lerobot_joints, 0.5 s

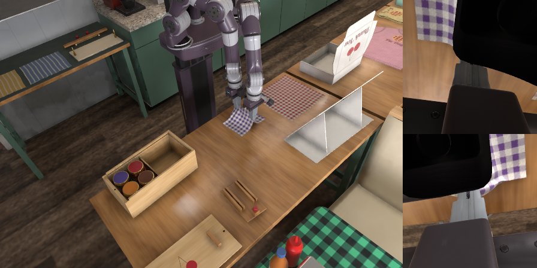R joints -22 28 66 81 71 -2 -51, 346 -81 80, 9 0 -100, 5 -100 0, 3. L joints -34 72 10 68 2 32 -146, 453 -77 76, -4 0 -100, -4 100 0, 2. Torso joints 856. Base. Camera 1230 -856 1092, -60 36 -71, 60 79 -10
{"right_j1.pos": -22.2, "right_j2.pos": 28.5, "right_j3.pos": 66.4, "right_j4.pos": 80.9, "right_j5.pos": 70.6, "right_j6.pos": -1.9, "right_j7.pos": -51.1, "right_grip.pos": 3, "left_j1.pos": -33.5, "left_j2.pos": 71.7, "left_j3.pos": 10.3, "left_j4.pos": 67.6, "left_j5.pos": 2.3, "left_j6.pos": 32.1, "left_j7.pos": -146.3, "left_grip.pos": 3, "t1.pos": 855.6, "forward.pos": 0.0, "left.pos": 0.0, "turn_left.pos": 0.0}

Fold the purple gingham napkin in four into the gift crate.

{"right_j1.pos": -21.7, "right_j2.pos": 29.1, "right_j3.pos": 63.2, "right_j4.pos": 83.9, "right_j5.pos": 58.7, "right_j6.pos": -1.9, "right_j7.pos": -40.6, "right_grip.pos": 1, "left_j1.pos": -33.5, "left_j2.pos": 71.1, "left_j3.pos": 10.2, "left_j4.pos": 67.9, "left_j5.pos": 2.3, "left_j6.pos": 32.6, "left_j7.pos": -145.3, "left_grip.pos": 2, "t1.pos": 858.1, "forward.pos": 0.1, "left.pos": 0.0, "turn_left.pos": 0.0}
